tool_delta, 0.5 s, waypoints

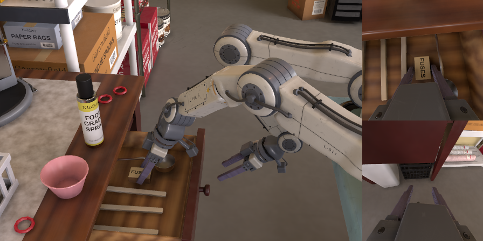R 122 911 925, -68 70 21, 28 -1 96, 50. L -114 839 845, -44 90 5, 12 0 99, 47. Camera 1502, -1 61 79, 100 1 0

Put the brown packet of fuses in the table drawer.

R500500500 L500499425
